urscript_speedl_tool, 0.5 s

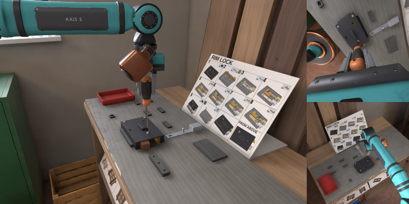R -23 264 681, 0 100 0, 99 0 13, 33. Camera 478, 0 41 91, 100 0 0

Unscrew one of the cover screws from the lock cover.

speedl(in_tool([0.000, 0.000, 0.016, -0.01, 0.00, 0.10]), a=5)
rq_move(201)
